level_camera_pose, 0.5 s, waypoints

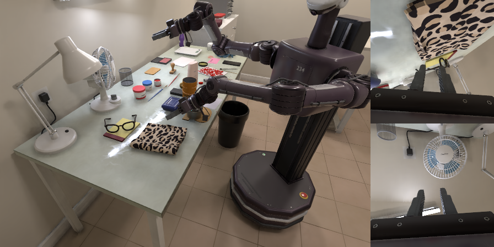R -147 276 1075, -94 34 0, 0 0 -100, 30. L -68 560 793, -83 55 -5, -25 -46 -85, 25. Camera 631, 0 60 80, 100 -1 0
R463569519406534500500500400030 L483640448417555495475454415025

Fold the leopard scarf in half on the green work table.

L480636442420560491491474404045
